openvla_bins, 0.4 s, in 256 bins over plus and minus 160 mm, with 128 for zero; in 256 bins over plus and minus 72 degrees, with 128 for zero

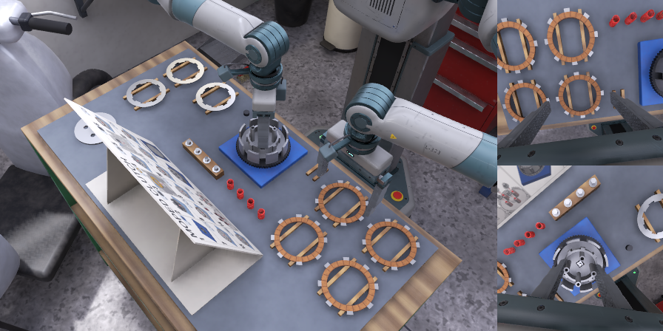R 36 -80 1075, 1 59 81, 6 -81 59, 62. L 214 54 995, 1 59 81, -67 -60 44, 128. Camera 909, -1 -59 -81

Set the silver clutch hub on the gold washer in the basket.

128 131 133 128 128 128 89 128 128 128 128 128 128 255
